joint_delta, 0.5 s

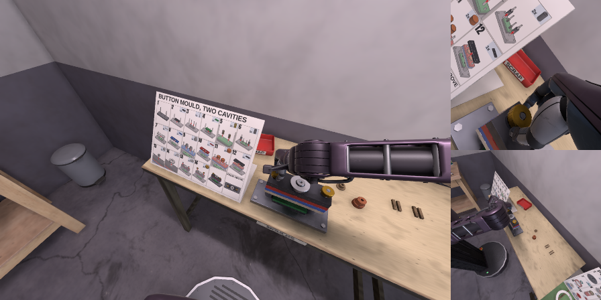R joints 109 25 -117 121 -125 58 -91, 463 17 149, 0 0 -100, 93 37 0, 16, tips 12 19 104, 13 58 106, 6 38 53, -8 35 47, -18 35 43. Torso joints 678. Base. Camera 125 32 560, 63 30 -72, 43 -90 0

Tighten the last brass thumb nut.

R551377457472584639810485t504514496i502484495m500500500r500500500l500500500 T501 B500500500
